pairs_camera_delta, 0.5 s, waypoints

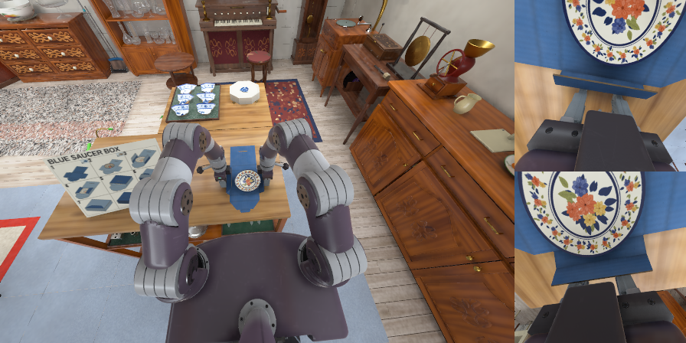R 46 41 914, 0 55 83, -8 -83 55, 47. L -174 48 898, 0 55 83, 8 83 -55, 47. Base. Camera 799, 0 -55 -83

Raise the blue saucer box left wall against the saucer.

R: position x=+0 y=+0 z=+0 | L: position x=+11 y=+3 z=+7 | base forward=+0 left=+0 turn_left=+0.0
